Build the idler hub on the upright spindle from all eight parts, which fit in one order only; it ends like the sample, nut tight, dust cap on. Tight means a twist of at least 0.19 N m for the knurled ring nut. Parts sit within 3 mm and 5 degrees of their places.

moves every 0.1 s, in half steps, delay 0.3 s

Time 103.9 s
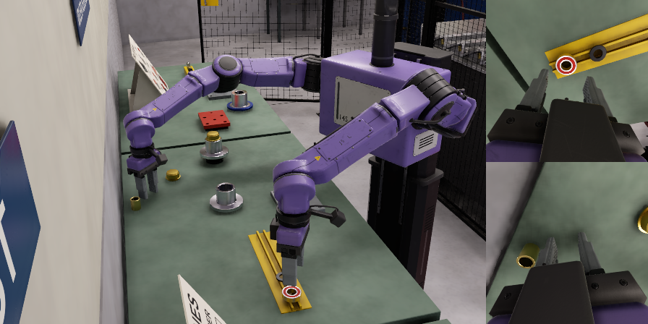C526 R423685585500600500554500584020e483610639 L520670467500600500530500595058e591586501

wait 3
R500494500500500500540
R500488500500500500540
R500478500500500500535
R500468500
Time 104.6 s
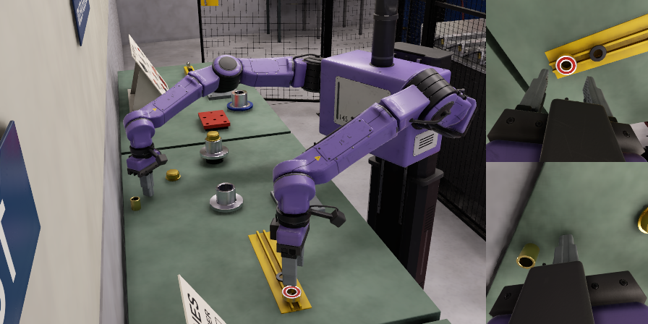C526 R423685585500600500554500584000e483610639 L520670467500600500530500595058e591586501

R500454500
R501446498
R499454491502494505500
R497466481504488510500
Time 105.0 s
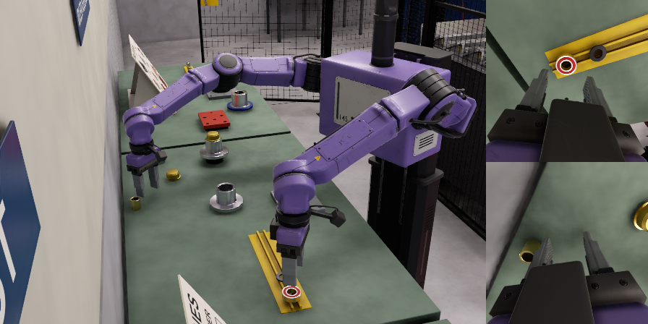C526 R423682585500600500554500584050e483609640 L520670467500600500530500595058e591586501

R494482472506484516500
R492492466508482518500
R490498466509480519500
R490500466509480519500
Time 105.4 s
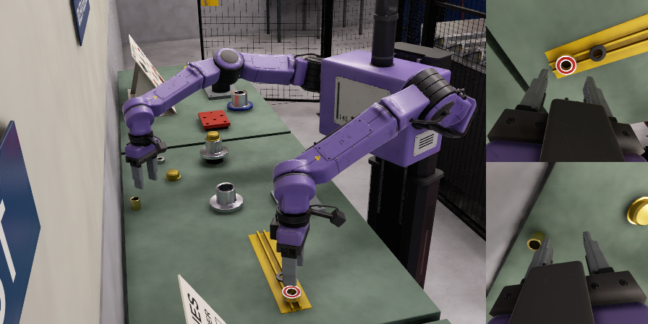C526 R422675583497600501551501586050e484605640 L520670468500600500530500595058e591586501

R489500465509480519500
R489500463508480518500
R489500465508480518500
R492500466506480518500
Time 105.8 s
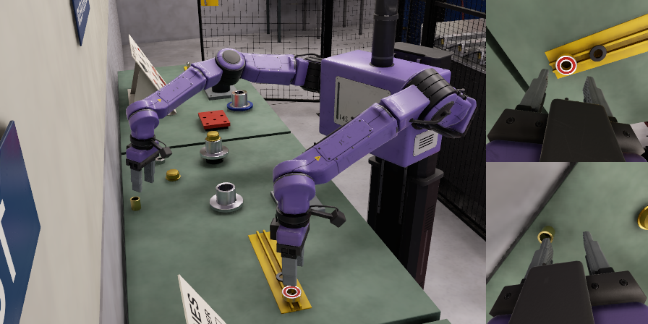C526 R421674578486599505541501591050e485604635 L520670467500600500530500595058e591586501

R492500473506484516500
R494500478504488512500
R495500485503492508500
R496500490502494505500
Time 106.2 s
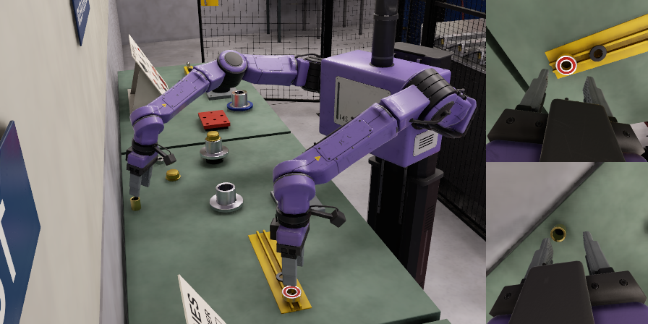C526 R419674572476597507530501595050e486604630 L520670467500600500530500595058e591586501

hold
R499500497
hold
hold
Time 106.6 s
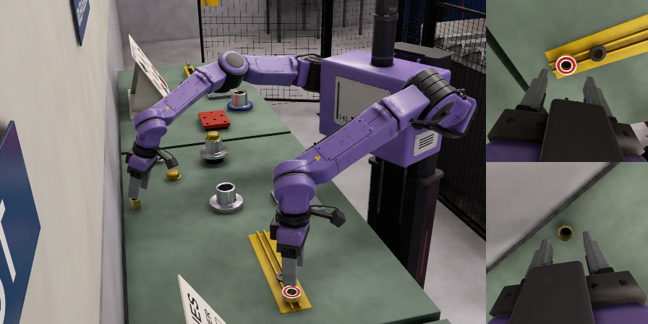C526 R418674569471595508526500597050e487605628 L520670467500600500530500595058e591586501

R500504500
R497512501
R492526503
R488538504
R485546505
R483546504
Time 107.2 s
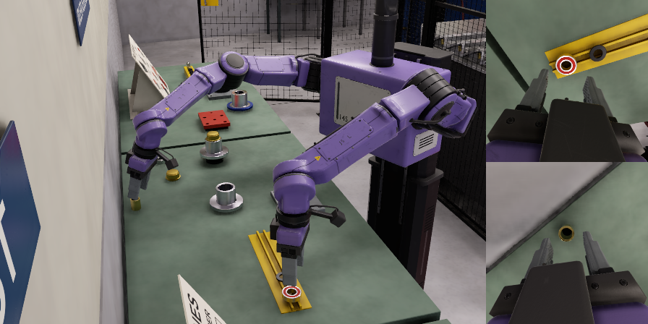C526 R418675569470595508525500597050e487605628 L520670467500600500530500595058e591586501

R486538503
R490528502
hold
R497506501
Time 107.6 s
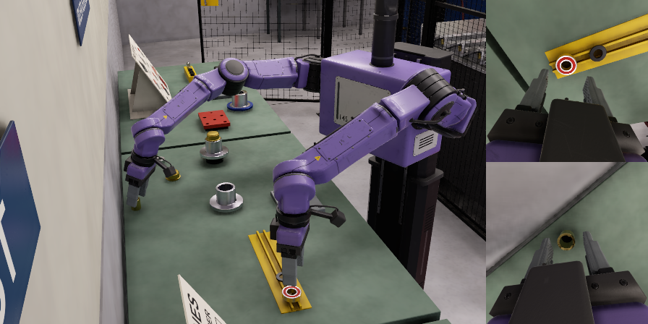C526 R416682570471595508525500597050e487610626 L520670467500600500530500595058e591586501

hold
hold
hold
R500500500500500500460
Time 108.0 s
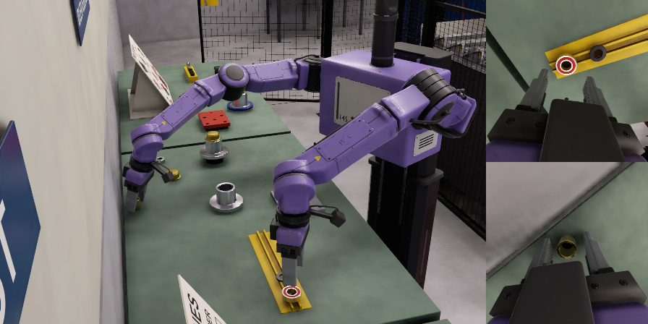C526 R415685570471595508525500597050e487613625 L520670467500600500530500595058e591586501

R500500500500500500460
R500500500500500500460
R500500500500500500490
R500500500500500500490
R500500500500500500490
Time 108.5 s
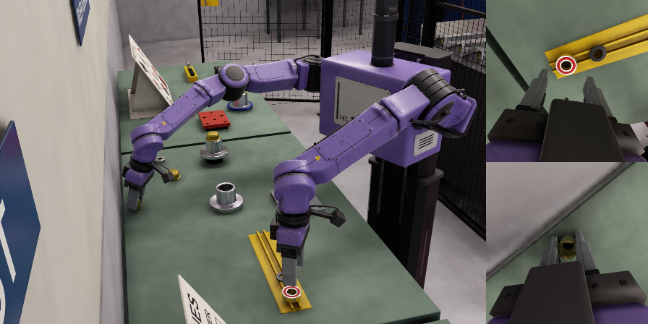C526 R414685570471595508525500597027e487613624 L520670467500600500530500595058e591586501

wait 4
R500492500
R502484501
R504466502
R507446503
R509422504
R515406506
R537408505500500500500
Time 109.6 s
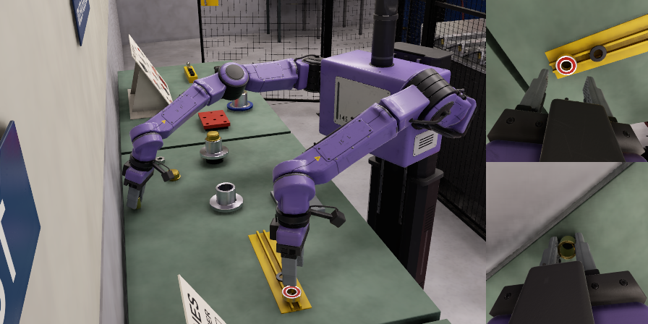C526 R415683570471595508525500597027e487612625 L520670467500600500530500595058e591586501

R562418506
R594438504
R613452504
R627464503
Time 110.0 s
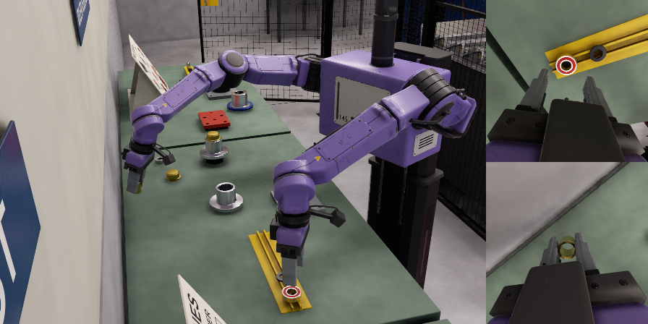C526 R417670571470595508525500597027e487603629 L520670467500600500530500595058e591586501

R631468503
R633470503e520442541
R633468503
R632468505
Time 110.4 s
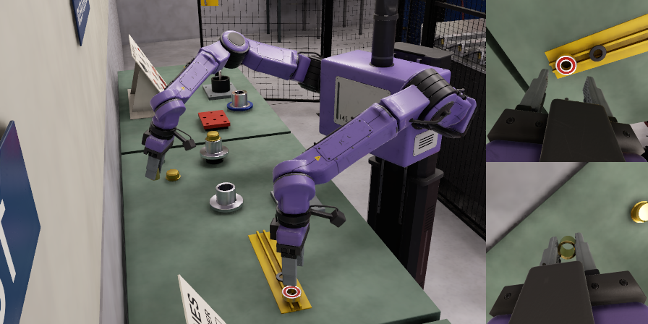C526 R433661571469595507525501597027e488590639 L520670467500600500530500595058e591586501

R632470505
R633472503
R634476500501502498500
R633484497501504498500
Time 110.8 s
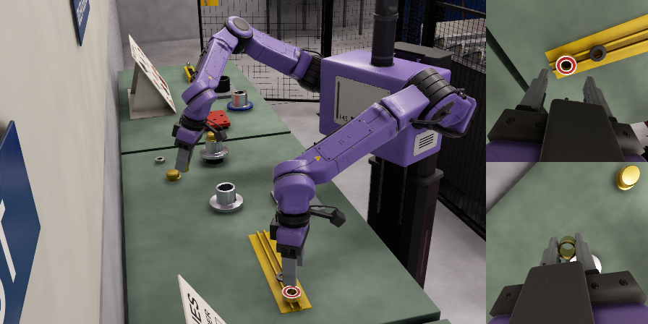C526 R454656572470595507525501597027e491581646 L520670467500600500530500595058e591586501

R635492493501506498500
R634500491501508498500
R636500492501510498500
R636502492500510500500
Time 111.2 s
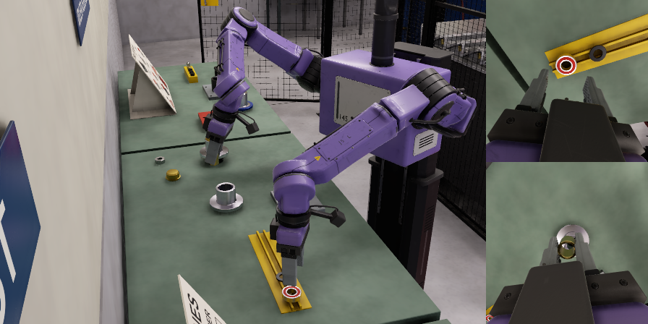C526 R475652572470595507526501597027e495576648 L520670467500600500530500595058e591586501

R638502492500510500500
R638504492500510500500
R636504492501510498500
R630506494501508498500
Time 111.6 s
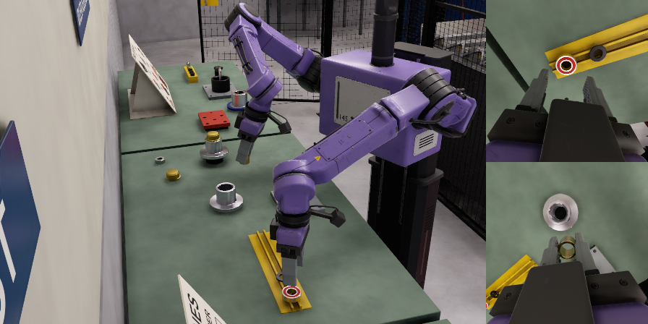C526 R497651571470595509531500595027e498572644 L520670467500600500530500595058e591586501

R619508495501508498500
R592514497
R564522498
R537524500499502497500
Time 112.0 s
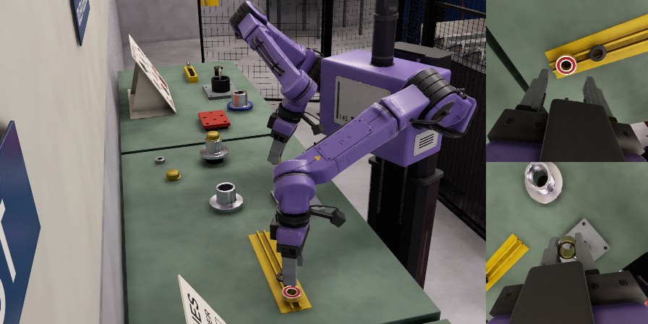C526 R518652569470595511536500593027e502570635 L520670467500600500530500595058e591586501

R518522499
R507514499
hold
hold
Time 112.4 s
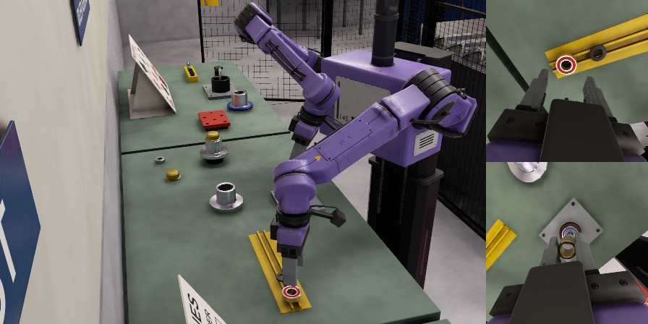C526 R531655569471595512538500593027e505570628 L520670467500600500530500595058e591586501

hold
hold
hold
R499502502
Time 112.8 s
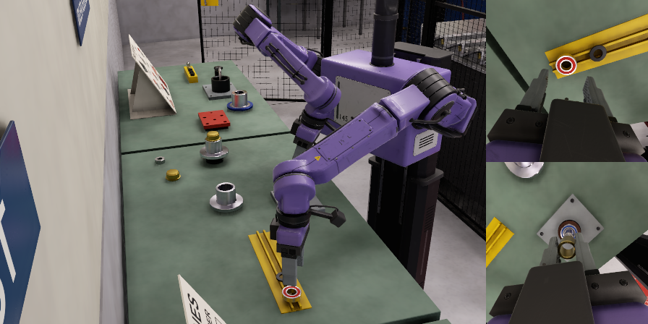C526 R532657569472595511538500592027e504571627 L520670467500600500530500595058e591586501

R499504502
R499506502
R497508501
R497510501
R497512501
R500512500
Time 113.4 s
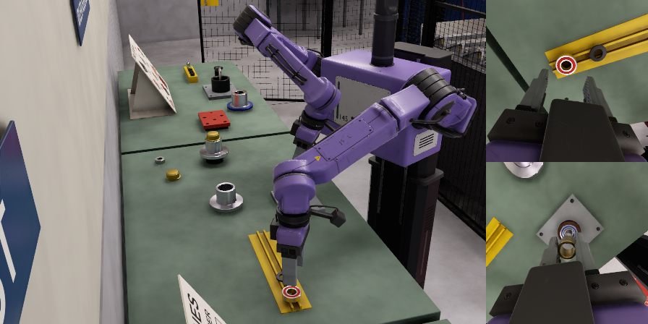C526 R532657569472595511538500592027e504572627 L520670467500600500530500595058e591586501

R500514500
R500514500
R500514500
R500512500
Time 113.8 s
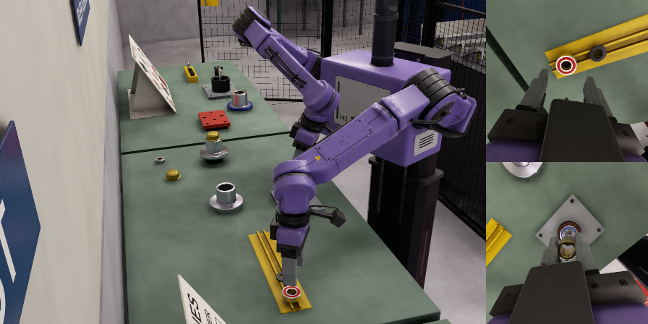C526 R531659569472595512538500592027e504572626 L520670467500600500530500595058e591586501

R500512500
R500514500
R500514500
R500514500
